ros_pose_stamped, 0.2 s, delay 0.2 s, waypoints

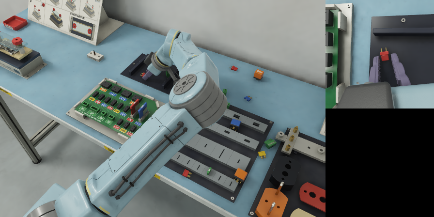R 622 165 15, -13 58 -80, 98 22 0, 24. Camera 12 -327 703, 55 39 -74, 53 -84 -5
pose: {position: {x: 0.6222, y: 0.1655, z: 0.0146}, orientation: {x: -0.594, y: -0.740, z: -0.197, w: 0.246}}
gripper: {position: 0.0240}

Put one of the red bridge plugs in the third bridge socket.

pose: {position: {x: 0.6268, y: 0.1681, z: 0.0118}, orientation: {x: -0.599, y: -0.736, z: -0.198, w: 0.244}}
gripper: {position: 0.0005}
